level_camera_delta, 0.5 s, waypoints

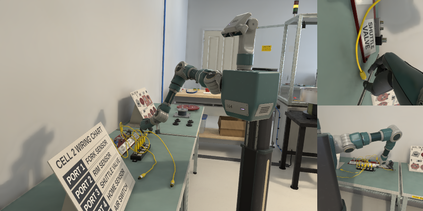R -71 508 1696, 3 71 71, -100 1 4, 12, tips 15 28 124, 16 66 125, 6 44 74, -10 40 66, -22 39 60. Base. Camera 535, 1 18 98, 100 -3 0

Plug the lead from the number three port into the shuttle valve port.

R500517500500500500501t500500500i500500500m500500501r500500501l500500501 B500500500
